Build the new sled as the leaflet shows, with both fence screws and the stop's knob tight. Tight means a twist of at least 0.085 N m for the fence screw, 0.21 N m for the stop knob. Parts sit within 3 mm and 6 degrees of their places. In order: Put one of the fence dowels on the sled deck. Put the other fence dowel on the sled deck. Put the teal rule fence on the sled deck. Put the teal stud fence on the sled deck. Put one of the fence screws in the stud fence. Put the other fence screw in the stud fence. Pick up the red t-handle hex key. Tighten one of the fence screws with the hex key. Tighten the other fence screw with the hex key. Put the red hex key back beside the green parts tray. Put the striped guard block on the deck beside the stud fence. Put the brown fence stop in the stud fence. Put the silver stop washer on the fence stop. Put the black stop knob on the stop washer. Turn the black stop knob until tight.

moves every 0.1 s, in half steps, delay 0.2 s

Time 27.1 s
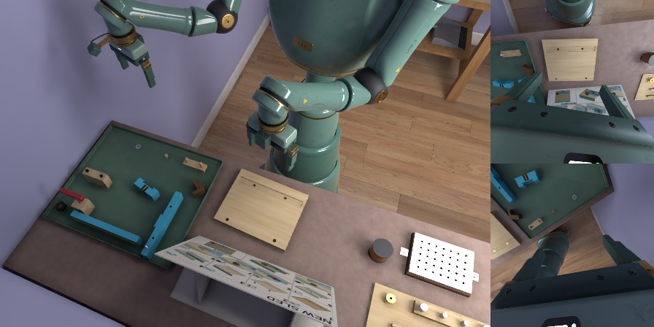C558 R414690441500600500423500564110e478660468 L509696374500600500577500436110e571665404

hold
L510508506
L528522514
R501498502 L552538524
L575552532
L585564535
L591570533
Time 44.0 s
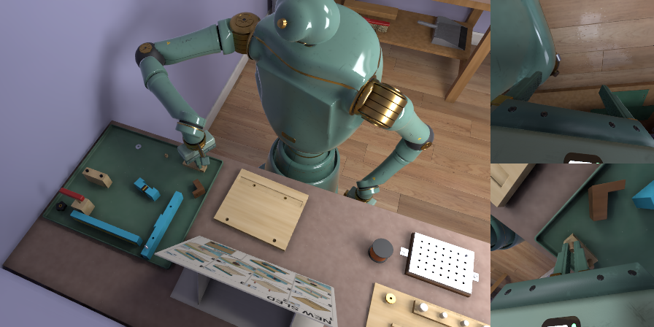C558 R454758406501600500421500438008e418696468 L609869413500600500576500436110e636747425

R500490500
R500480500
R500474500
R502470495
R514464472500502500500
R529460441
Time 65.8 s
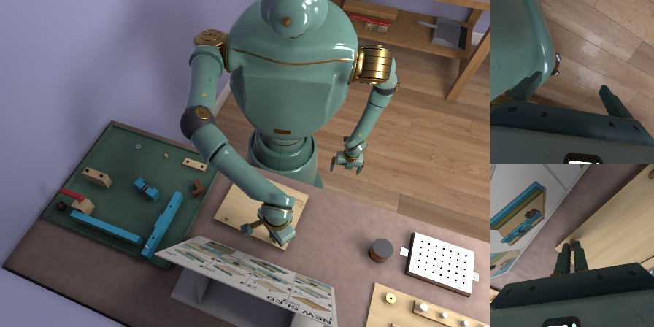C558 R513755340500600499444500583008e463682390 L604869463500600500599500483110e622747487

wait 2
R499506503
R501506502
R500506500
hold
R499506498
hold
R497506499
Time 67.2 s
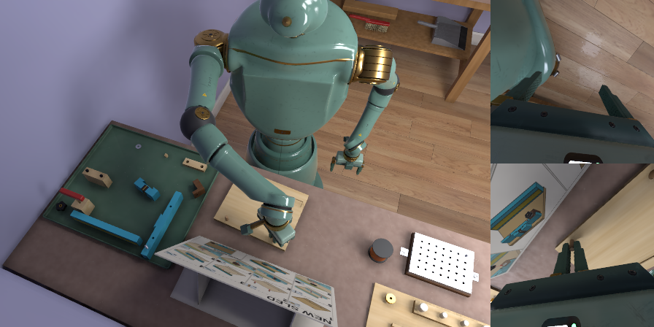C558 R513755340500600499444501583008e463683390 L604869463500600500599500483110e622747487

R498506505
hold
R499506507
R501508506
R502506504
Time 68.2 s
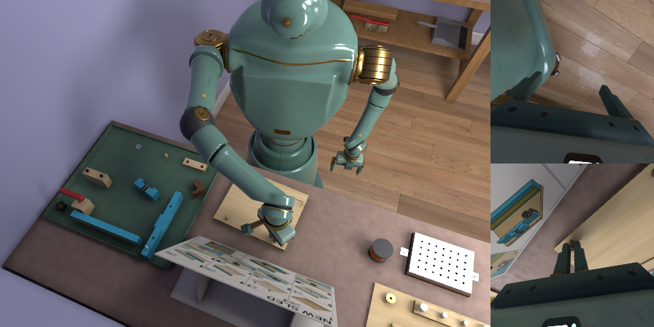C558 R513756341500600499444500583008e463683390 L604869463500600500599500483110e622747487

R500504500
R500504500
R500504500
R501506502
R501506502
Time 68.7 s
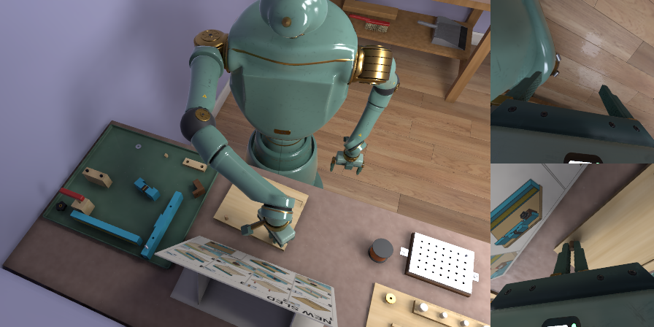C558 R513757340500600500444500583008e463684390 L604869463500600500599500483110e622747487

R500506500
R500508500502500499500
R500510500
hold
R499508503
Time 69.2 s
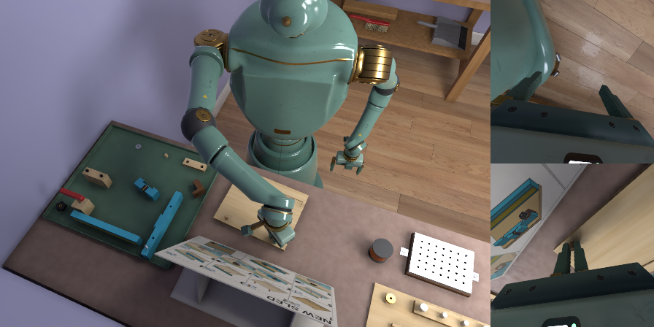C558 R513758340500600500444500583008e463684390 L604869463500600500599500483110e622747487

hold
R499506503
hold
R500500500500500500500
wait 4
R500500500500500500515
R500500500500500500513
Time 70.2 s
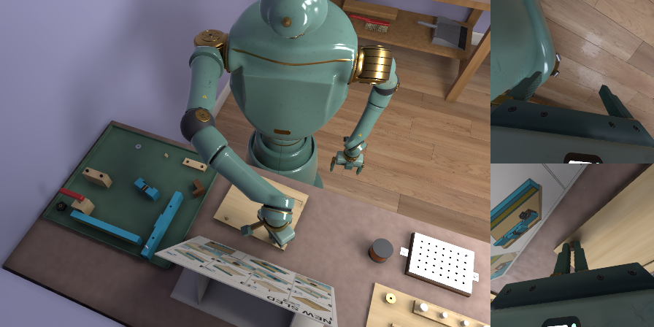C558 R513758340500600500444500583008e463684390 L604869463500600500599500483110e622747487

hold
hold
R500488500
R500468500
R485454518500504500500
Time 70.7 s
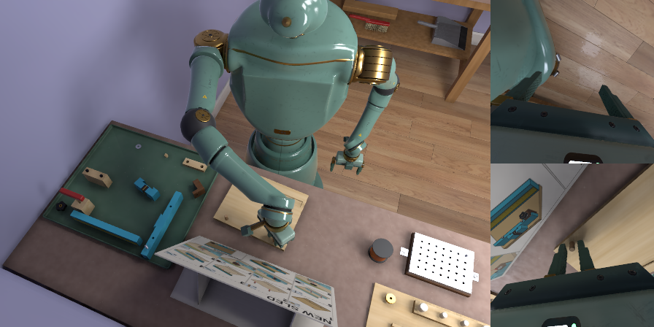C558 R513758340500600500444500583021e463684390 L604869463500600500599500483110e622747487

R460454547500510500500
R435462569500516500514
R421474577500520500500
R412480577503522501500
R405482577503524501500
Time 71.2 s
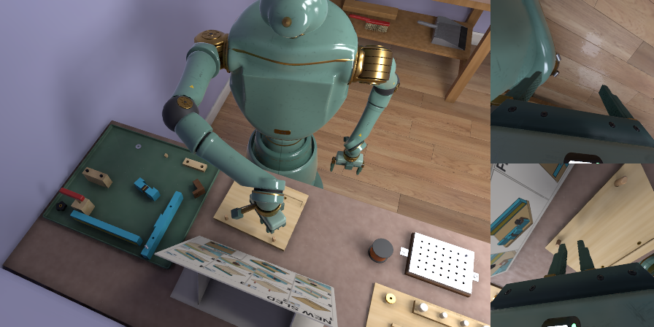C558 R503747351500600499451501587035e445671395 L604869463500600500599500483110e622747487

R397486570503526501500
R392488561503526501500
R387488548503528501500
R381490537503530501500
R379492525503530501500
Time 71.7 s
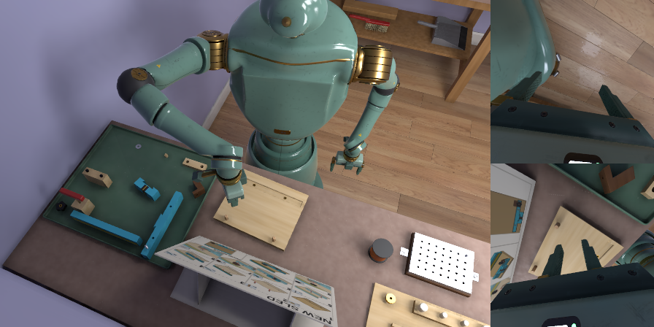C558 R479743369500600499471501596035e423664409 L604869463500600500599500483110e622747487

R378494510503530501500
R378494494501530502500
R381494478501530502500
R384494463501528502500
R388496449501528502500
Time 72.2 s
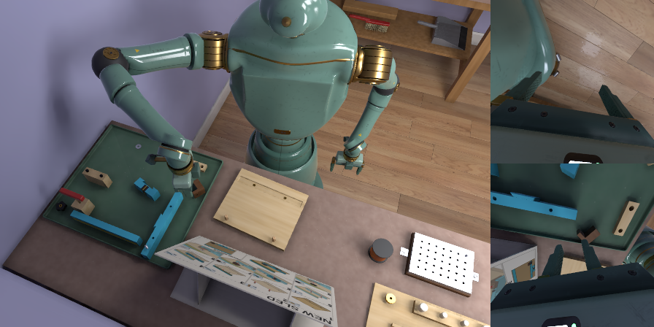C558 R446741374500600500499500600035e403666429 L604869463500600500599500483110e622747487

R393498438501526502500
R399500428499524503500
R406498424499524503500e522526456
R412496427498522501500
R428498435498516501500
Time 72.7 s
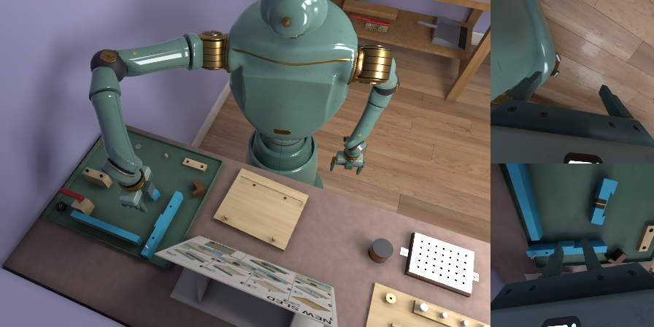C558 R416740360500600501524499597035e402670429 L604869463500600500599500483110e622747487

R447498449497510504500
R469500469499508503500
R488500486
hold
hold
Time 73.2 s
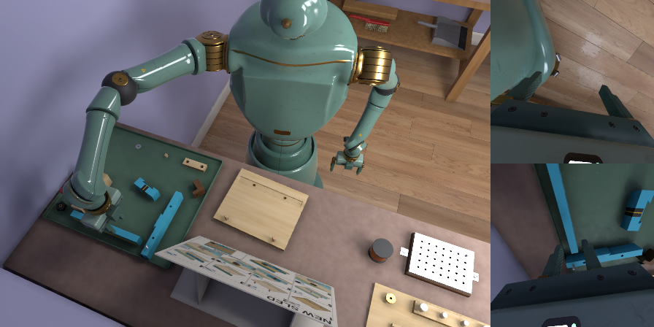C558 R399740345501600501537499593035e410677416 L604869463500600500599500483110e622748487

hold
R479506507498500501500
R458514514498498501500
R445526521
R446536523
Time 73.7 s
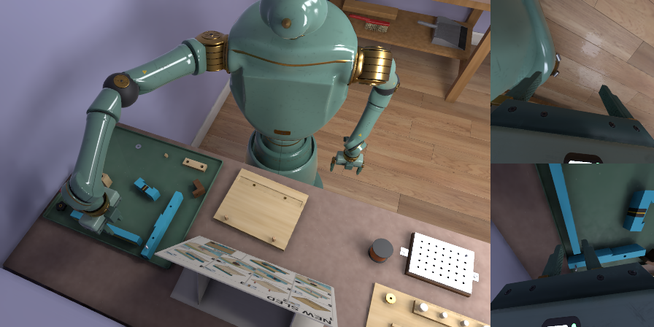C558 R396741346500600500538500593035e409678417 L604869463500600500599500483110e622748487

R453546519
R466550514
R483544507
R497534499
R504528498
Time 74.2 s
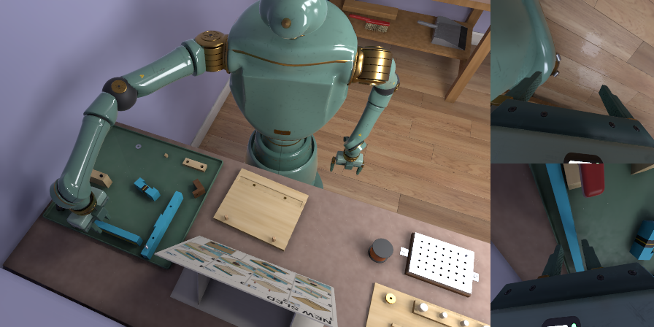C558 R384753351500600500537500593035e407686418 L604869463500600500599500483110e622748487

R502526499
R502516499
R502504499498500501500
hold
hold
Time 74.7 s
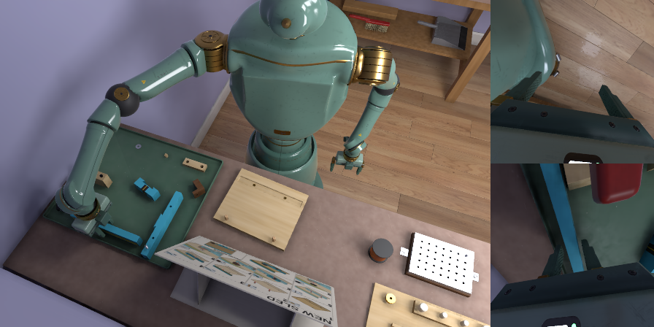C558 R384759350500600500537500593035e407688418 L604869463500600500599500483110e622748487

hold
R500498500500500500464
hold
hold
hold
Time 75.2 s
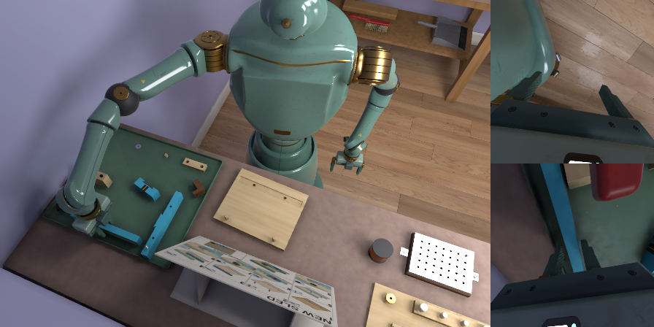C558 R384759350499600499537501593020e407688418 L604869463500600500599500483110e622748487

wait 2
R501486502
R499470503
R496444502502500499500
R496420502
R498394501
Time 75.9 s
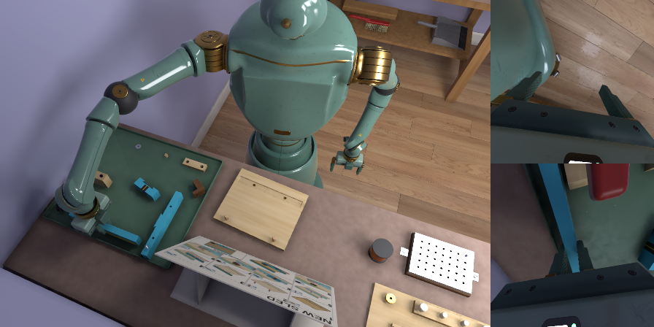C558 R384755351499600499537501593019e407685419 L604869463500600500599500483110e622748487

R498382505500498500500
R511390519500490500500e494442522
R524408535501478502500
R545444557502460499500
R565480576502444499500
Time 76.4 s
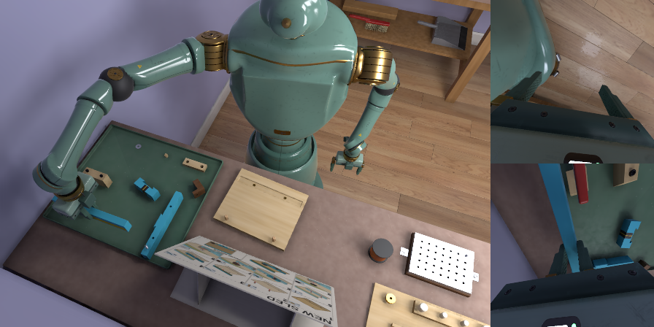C558 R384729352499600499534501594019e406674422 L604869463500600500599500483110e622747487

R574494581502434499500
R581496577503430496500
R582500567504428498500
R580504559502428499500
R584502550502426499500
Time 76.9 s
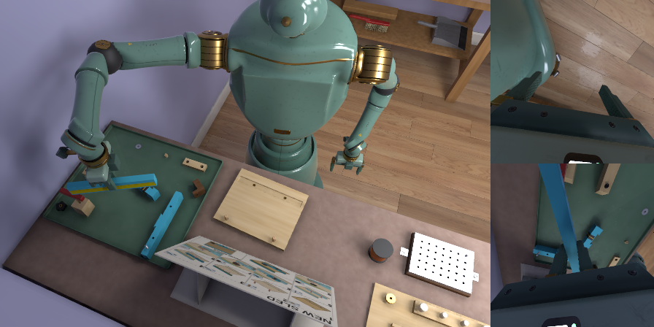C558 R402721370499600499482501598019e395672443 L604869463500600500599500483110e622747487

R587502543504424498500
R588506536504424498500
R589508529502424499500
R588510516502422499500
R588512502502422499500
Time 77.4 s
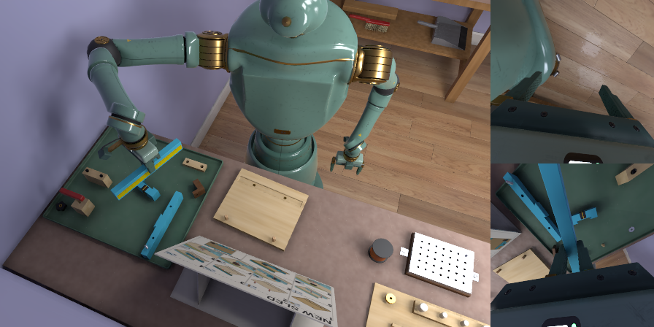C558 R425722382499600499422500563019e393674448 L604869463500600500599500483110e622747487

R588514491501424497500
R586514483501424497500
R587514471502424499500
R588518461500426500500e546500422
R588524452499428498500
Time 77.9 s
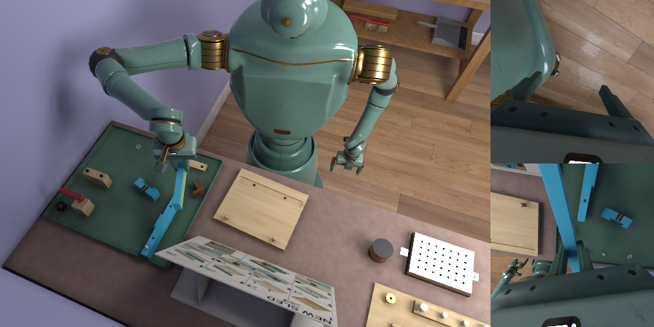C558 R448726382500600500400500495019e398673434 L604869463500600500599500483110e622747487

R584528445499430498500
R581534435499432498500
R577540428499434498500
R572548431499442498500
R563552440497452499500
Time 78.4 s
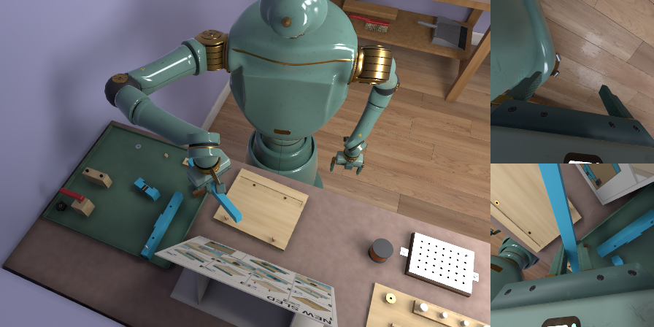C558 R473734365500600501430501428019e418680408 L604869463500600500599500483110e622747487

R540548460497468499500
R517540481497484499500
R506524494
hold
hold
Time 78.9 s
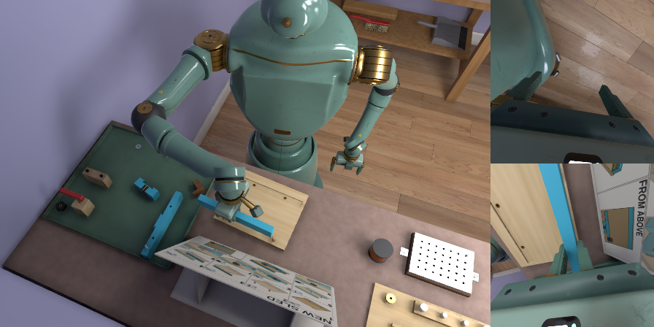C558 R484746353500600500457500410019e429690400 L604869463500600500599500483110e622747487

hold
R520500491
R541504482
R547512481
R538518486
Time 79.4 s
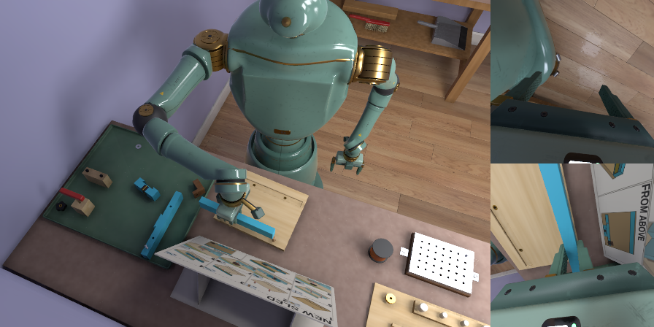C558 R486746352501600500457500410019e430690399 L604868463501600500599500483110e622747487

R521512493
hold
R500498500500502500500
hold
R500498500500500500500
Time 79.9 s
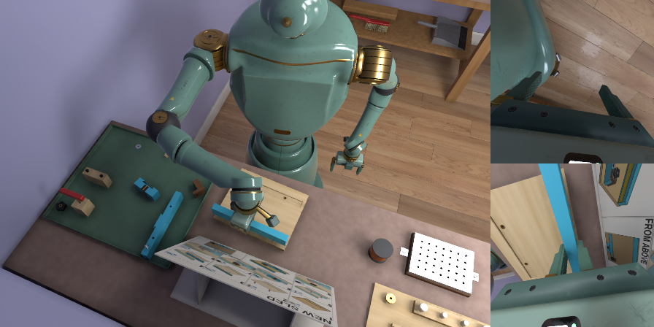C558 R494749349500600500456500410019e438692395 L604869463500600500599500483110e622747487

hold
R501502502
R501504502
R501504502
R501504502
hold
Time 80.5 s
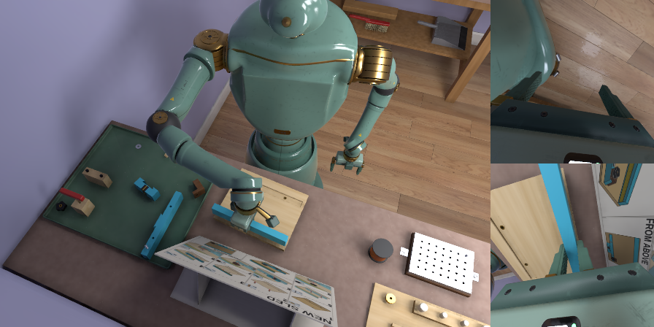C558 R494750349500600500456500410019e438692395 L604869463500600500599500483110e622747487

R500502500
R500504500
R500504500
R498506501
R499508503
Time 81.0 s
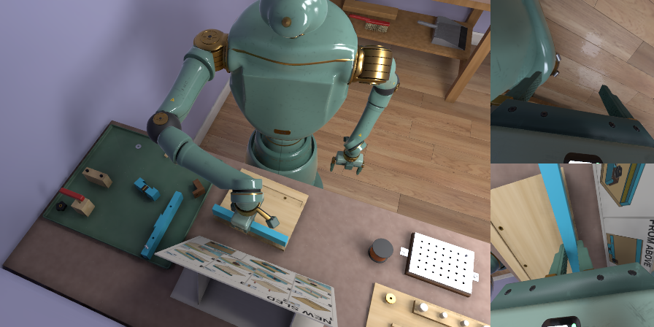C558 R494751349500600500456500410019e438693395 L604869463500600500599500483110e622747487

R501510502
R500510500
R500510500
R500510500
R500508500
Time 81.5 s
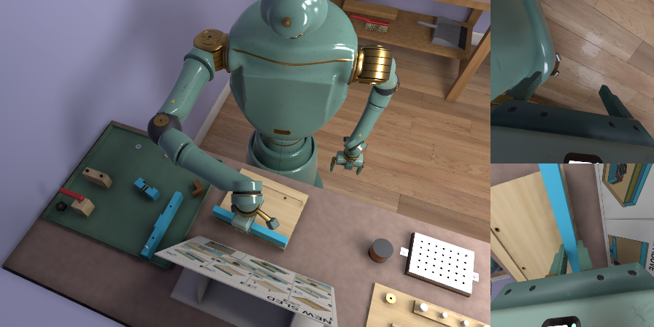C558 R494754349500600500456500410019e438694395 L604869463500600500599500483110e622747487

R498508501
hold
hold
hold
R498504501498500501514
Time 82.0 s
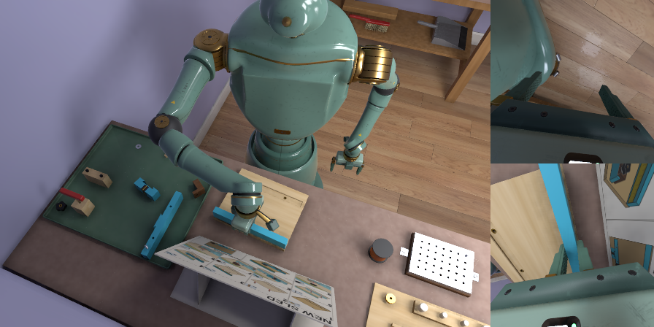C558 R494756349501600500456500410019e438696395 L604869463500600500599500483110e622747487

R498504501498500501513
hold
hold
R501496502
R500488500
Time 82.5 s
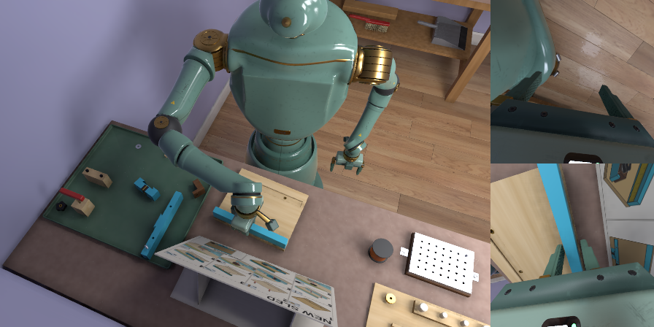C558 R494756349500600499456500410032e438696395 L604869463500600500599500483110e622747487

R498478501
R499466503
R498456508500498500500
R480454534500486500500
R457458562500474500511
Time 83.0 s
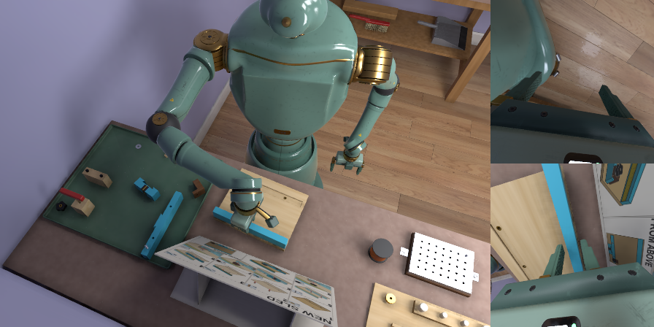C558 R494751349500600499456499410032e438693395 L604869463500600500599500483110e622747487

R438468582500464500500
R428476589501456502500
R419484585503450501500
R412490577503446501500
R406492558503440501500
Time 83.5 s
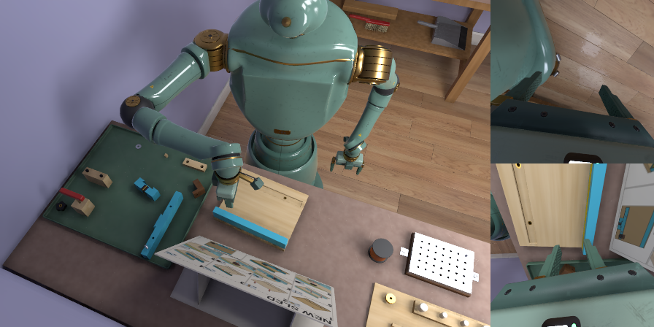C558 R480741369500600498486498401043e420688405 L604869463500600500599500483110e622747487

R404494537503436501500
R400496509501434502500
R399498482501432502500
R405500456501434502500
R415500437501438502500
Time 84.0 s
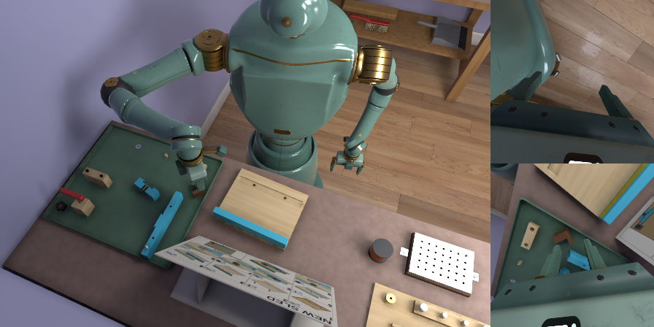C558 R451739378501600499550499413043e399693429 L604869463500600500599500483110e622747487

R424500423501444502500
R432498412499450503500
R439498406498454501500
R447500408498462501500
R462506427496472502500
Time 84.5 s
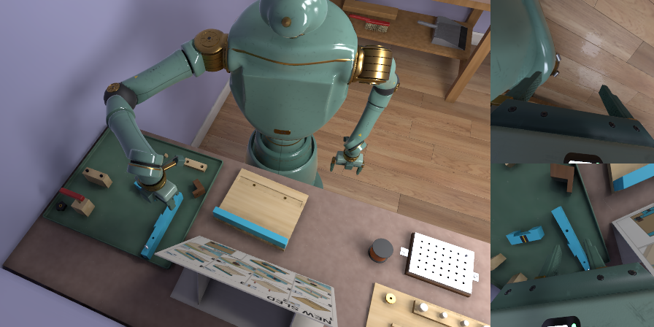C558 R432739359501600500584499446043e402696426 L604869463500600500599500483110e622747487

R479508452496482502500
R489504476
hold
R499500498498500501500
hold
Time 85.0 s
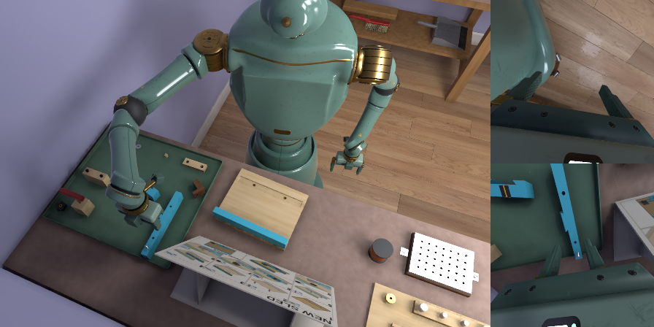C558 R424740346501600500593499463043e410699415 L604869463500600500599500483110e622747487

hold
R506510515501500502500
R513522527
R513536532
R510544531
R508544523
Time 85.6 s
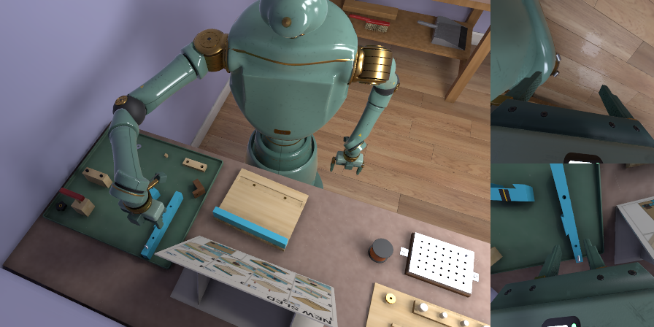C558 R426744349500600500593500463043e407702419 L604869463500600500599500483110e622747487

R505542513
R503536505500500500500
R501530502
R501526502
R503524501
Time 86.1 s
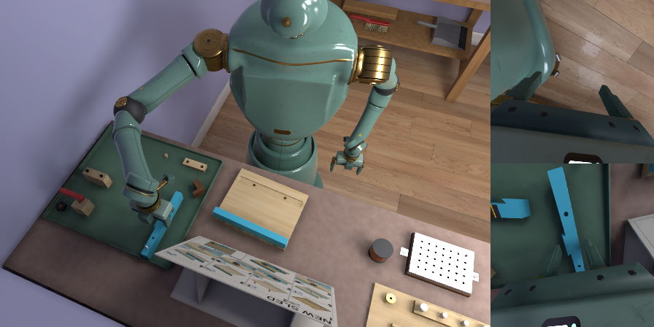C558 R427754353500600500593500463043e406706422 L604869463500600500599500483110e622747487

hold
R501502502
R501500502
R500500500500500500460
R500500500500500500460
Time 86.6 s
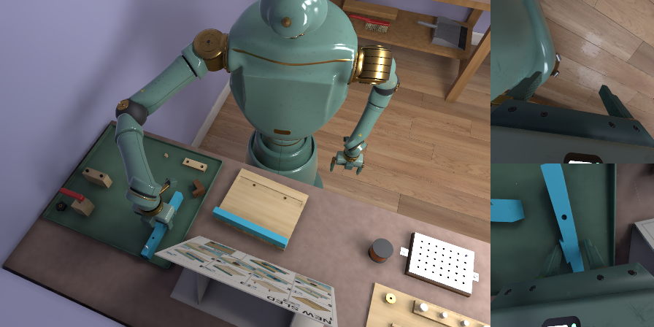C558 R428759354500600500593500463043e407709423 L604869463500600500599500483110e622747487

R500498500500500500462
hold
hold
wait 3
R501488502
R503472501
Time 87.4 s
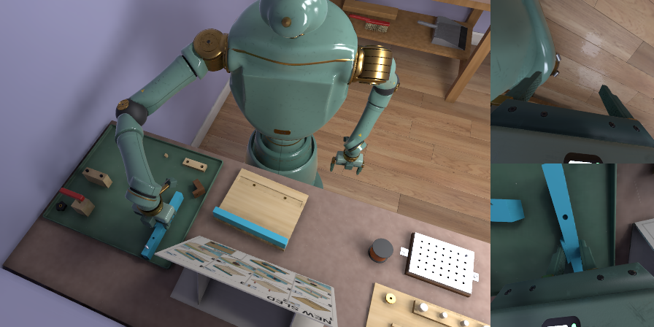C558 R428759353500600500593500463026e407709422 L604869463500600500599500483110e622747487

R508448502500506500500
R518432508500514500500
R547436524500530500500
R575448537502546499500
R588462545502556499500
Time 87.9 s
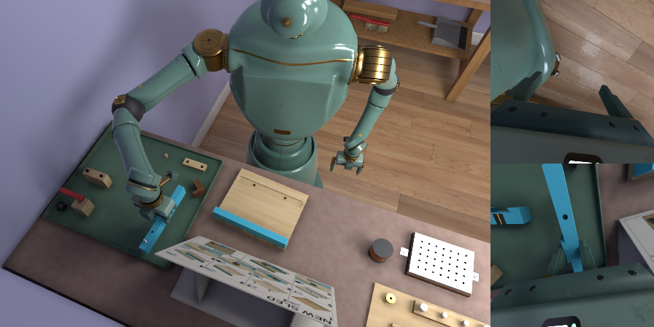C558 R431748355500600499589500455026e406704422 L604869463500600500599500483110e622747487

R593472549502560499500
R597482548502560499500
R599488544502560499500
R597494545502562499500
R594498547502562499500
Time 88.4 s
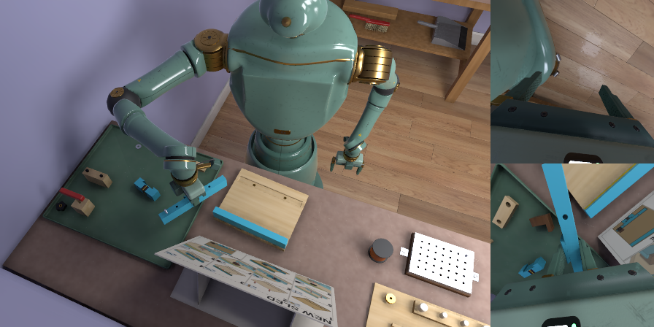C558 R456740366499600499554500416026e406694419 L604869463500600500599500483110e622747487

R592500548502560499500
R593502545501560497500
R597510545499562498500
R598518547500560500500
R590528544502554499500e561498458
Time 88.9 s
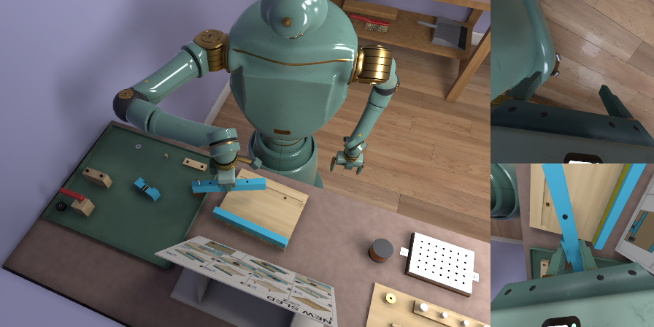C558 R485740379499600500492499400026e418684407 L604869463500600500599500483110e622747487

R577536537501548497500
R553540526501532497500
R530534513499516498500
R512520505
R504506503500502500500
